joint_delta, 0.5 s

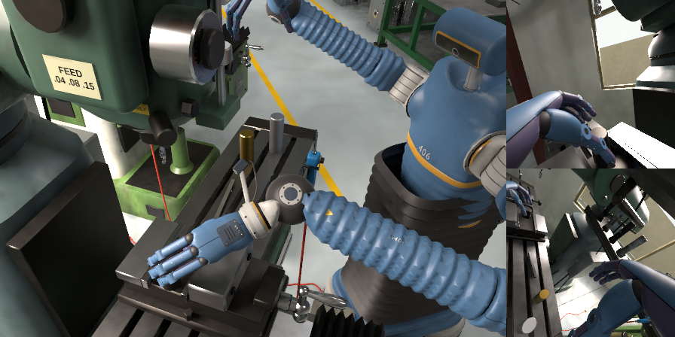R joints 124 31 -63 95 -96 113 -118, 626 -93 358, 0 0 -100, 100 0 0, 116, tips 15 -27 139, 23 111 142, 6 111 142, -11 111 137. L joints 116 56 -94 97 45 -57 101, 922 357 147, 64 -30 -71, -71 -60 -38, 70, tips 15 1 143, 23 -84 143, 6 -84 142, -10 -85 137. Torso joints 274. Camera 907 831 733, -21 -74 -64, -96 27 0

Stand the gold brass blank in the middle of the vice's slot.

R499500499500500499500500 L541475501566539440475501t500500500i500500500m500500500r500500500
